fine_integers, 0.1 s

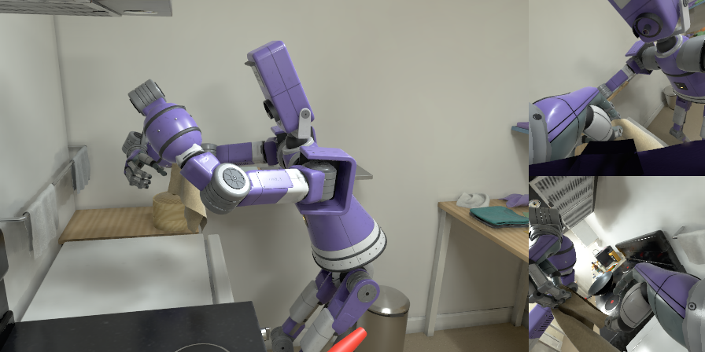R 511 65 351, -73 61 -31, 64 77 0, 45, tips 15 17 124, 21 77 125, 4 77 125, -13 77 122. L 426 116 423, -14 -13 -98, 34 93 -17, 0, tips 15 -44 121, 21 -57 125, 4 -55 124, -13 -53 122. Base. Camera 380 1310 724, -15 -95 -29, -99 15 2
51143,6544,35144,-6482,-17997,-4684,4456,1512,1722,12420,2145,7682,12547,391,7674,12513,-1287,7709,12169,42562,11619,42257,-5400,-29713,2290,0,1515,-4440,12145,2125,-5699,12526,413,-5507,12351,-1296,-5292,12197,0,0,0

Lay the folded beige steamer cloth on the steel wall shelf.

50087,7231,34755,-6244,-17976,-4482,4280,1527,1790,12420,2145,7582,12547,391,7574,12513,-1283,7636,12171,42561,11628,42258,-5401,-29712,2292,0,1648,-5229,11858,2049,-4790,12188,434,-5415,12268,-1296,-5285,12199,-3,-26,0
